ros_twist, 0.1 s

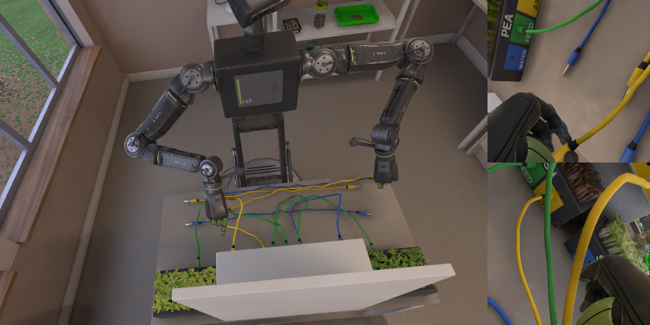R 433 -203 80, 7 -26 -96, 97 25 0, 85, tips 17 -25 117, 15 106 124, 7 44 74, -10 40 66, -21 39 60. L 337 444 78, -17 46 -87, -90 29 33, 2, tips 18 -34 106, 19 -56 108, 7 -45 63, -10 -43 56, -22 -42 51. Base. Camera 829 -44 1035, -56 -4 -83, 7 99 -10

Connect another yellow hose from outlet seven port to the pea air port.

right_twist: {linear: {x: 0.000, y: 0.000, z: 0.000}, angular: {x: 0.00, y: 0.00, z: 0.00}}
right_gripper: {position: 0.075}
right_thumb: {thumb_x: -0.004, thumb_y: 0.032, thumb_z: 0.015}
right_index: {index_x: 0.000, index_y: 0.000, index_z: 0.000}
right_middle: {middle_x: 0.000, middle_y: 0.000, middle_z: 0.000}
right_ring: {ring_x: 0.000, ring_y: 0.000, ring_z: 0.000}
right_little: {little_x: 0.000, little_y: 0.000, little_z: 0.000}
left_twist: {linear: {x: 0.000, y: 0.000, z: 0.000}, angular: {x: 0.00, y: 0.00, z: 0.00}}
left_gripper: {position: 0.000}
left_thumb: {thumb_x: 0.000, thumb_y: 0.000, thumb_z: 0.000}
left_index: {index_x: 0.000, index_y: 0.000, index_z: 0.000}
left_middle: {middle_x: 0.000, middle_y: 0.000, middle_z: 0.000}
left_ring: {ring_x: 0.000, ring_y: 0.000, ring_z: 0.000}
left_little: {little_x: 0.000, little_y: 0.000, little_z: 0.000}
cmd_vel: {linear: {x: 0.000, y: 0.000}, angular: {z: 0.00}}
